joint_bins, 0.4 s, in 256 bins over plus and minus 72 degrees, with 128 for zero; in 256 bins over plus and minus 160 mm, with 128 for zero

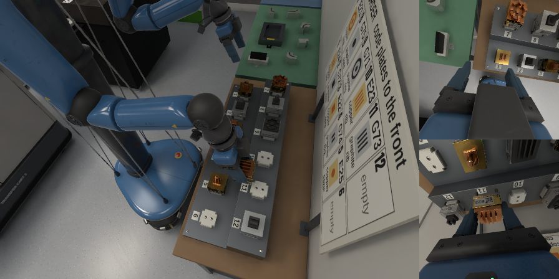R joints -6 9 97 -1 -83 2, 576 -167 140, 40 2 -92, -7 100 -1, 53. L joints 13 -14 127 4 -88 -8, 425 281 169, 42 3 -91, 7 -100 0, 80. Torso joints 831. Base. Camera 622 -439 685, -25 50 -83, 93 36 -7

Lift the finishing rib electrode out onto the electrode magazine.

113 142 107 122 135 143 116 128 128 128 128 128 128 216 128 128 128 128
